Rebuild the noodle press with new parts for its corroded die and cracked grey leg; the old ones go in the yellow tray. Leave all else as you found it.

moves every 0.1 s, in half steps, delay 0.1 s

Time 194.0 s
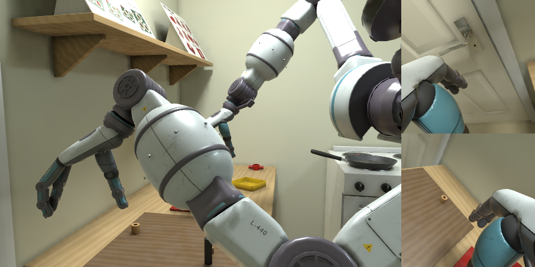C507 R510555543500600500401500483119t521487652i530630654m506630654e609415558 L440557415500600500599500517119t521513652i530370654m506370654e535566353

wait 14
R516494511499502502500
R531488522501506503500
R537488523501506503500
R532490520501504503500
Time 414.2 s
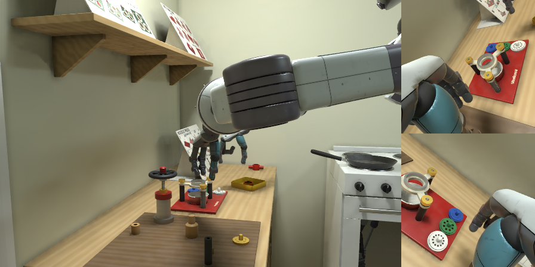C507 R534575617500600500401500515052t522508653i522607655m509554593e669499648 L504568528500600500552500414049t521477653i530407655m506407654e525502390

R451492444500516500500t500506500i500494500m500500497
R449498443501516502500t500501500i500498500m500501500
R447504444501516502500t500504500i500496500m500500501
R447506444502518499500t500505500i500495500e422516479
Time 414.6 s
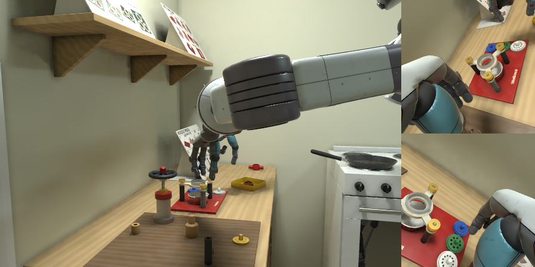C507 R523574605499600500403500526044t522513653i522601655m509555592e656502646 L504569528500600500552500414049t521477653i530407655m506407654e525502390

R447508444502518499500t500508500e418514477
R448508446501516502500t500510500i500495500e424516474
R458518458500512500500t500504500i500495500
R471518474500508500500t499503500i500495500
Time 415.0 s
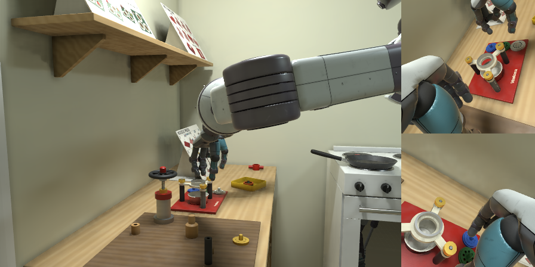C507 R512576594500600500407500538032t522522653i522595655m509554593e639506641 L504569528501600500552500414049t521477653i530407655m506407654e525502391

R487522488t499503500i500496500
R498522496501502502500t500503499i500496499m500500499
R502514499t501500500i500498500m500500501
Rt501500500i500499500m500500501
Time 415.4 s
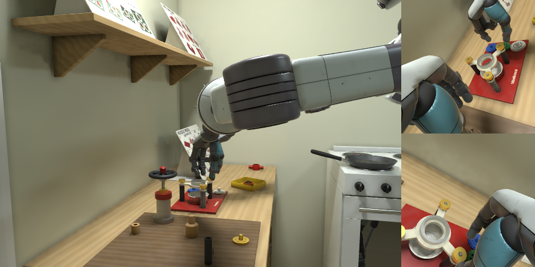C507 R509581592499600500409500541026t521525653i522590654m509554592e634510638 L504569528500600500552500414049t521477653i530407655m506407654e525501390

Rt500504500i500496500m500500499
Rt500501500i500501500m500501500
Rt500501500i500501500
R499504503i500501500m500500501
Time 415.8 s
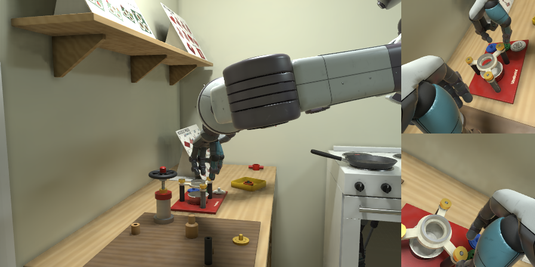C507 R509581591499600500409499541025t522527653i522590655m509554592e634510638 L504569528500600500552500414049t521477653i530407655m506407654e525501390

R497510504
R497516504t500503500i500496500m500500499
R499520503t500501500i500499500m499500500
R499520503t500502500i500498500m499500500
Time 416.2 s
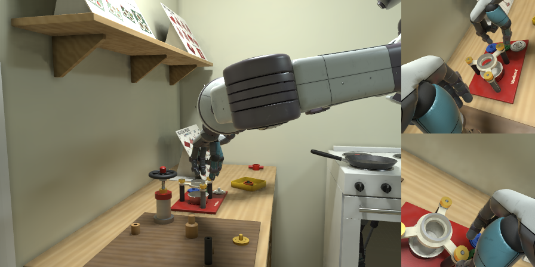C507 R509584592499600500409500541023t522528653i522588655m508554592e634511638 L504569528500600500552500414049t521477653i530407655m506407654e525501390

R499520503t500499500m500500501
R497518504501500497500t499500500
R499516503
R499510503500500500500t500501500
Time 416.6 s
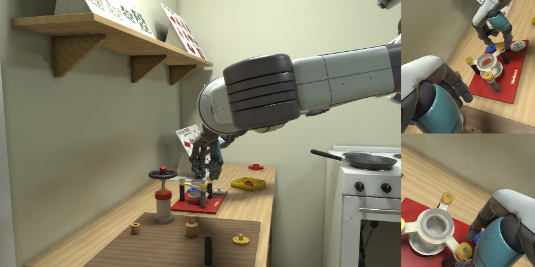C507 R509587593501600500409500541023t521528653i522588655m508554593e633513637 L504568528500600500552500414049t521477653i530407655m506407654e525501390

R500508500
R500504500
hold
hold
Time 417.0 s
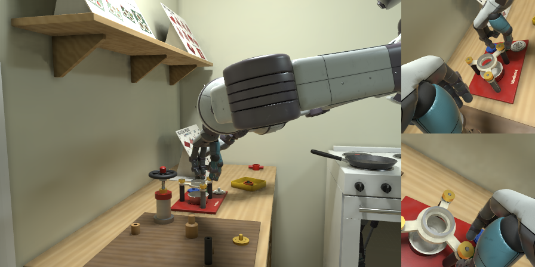C507 R509589593500600500409500541022t521529653i522588655m509554593e633513637 L504569528500600500552500414049t521477653i530407655m506407654e525501390

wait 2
R501498497t500504499i500496499m500500498
Rt500501500i500499500m500500499
R501498497t500503500i500497500m500500501
Ri500498500m500500501
Rt500499500i500499500
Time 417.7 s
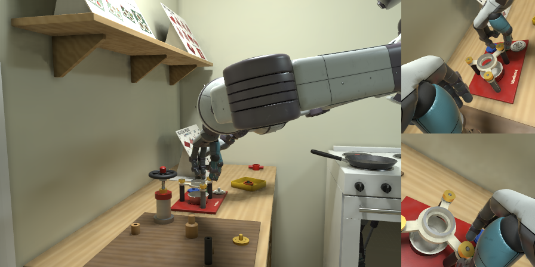C507 R509588592500600500409500541017t522532653i523584654m509554593e633513637 L504569528500600500552500414049t521477653i530407655m506407654e525501390

Rt500499500
Rt500504499i500496499m500500499
Rt500501500i500499500m500501500
Rt500503500i501497500m500500501
Rt500503501i500498501m500500501
Ri500497500
Rt500498500i500496500
Ri501495500
